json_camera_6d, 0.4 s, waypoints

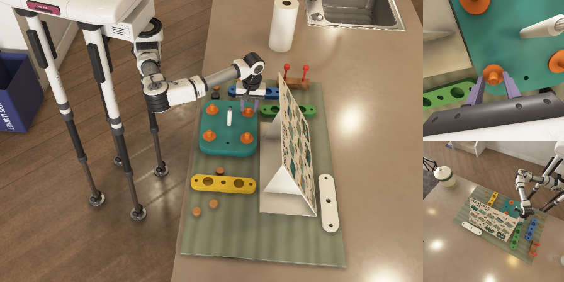R 148 -131 1646, -1 65 76, -100 -6 4, 40. Base. Camera 1226, 1 -65 -76
{"arm": {"position": [0.148, -0.131, 1.646], "rotation": [-0.072, 0.754, -0.652, -0.997, -0.060, 0.040], "gripper": 0.040}, "base": [0.000, 0.000, 0.000]}

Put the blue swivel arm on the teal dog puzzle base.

{"arm": {"position": [0.152, -0.170, 1.621], "rotation": [0.050, 0.756, -0.653, -0.999, 0.034, -0.038], "gripper": 0.048}, "base": [0.000, 0.000, 0.000]}
